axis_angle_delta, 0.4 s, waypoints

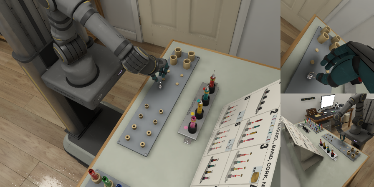R 404 77 921, 0 0 -100, 18 98 0, 16, tips 13 25 104, 20 54 105, 6 54 105. Base. Camera 731 -416 1636, -39 45 -80, 84 53 -12

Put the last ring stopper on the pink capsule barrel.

position: 0.0 0.0 -4.3; rotation: 0.03 0.14 0.99 1.9; gripper: 1.6; thumb: 0.0 0.1 0.0; index: 0.0 -0.1 0.0; middle: 0.0 -0.1 0.0
base: 0.0 0.0 0.0
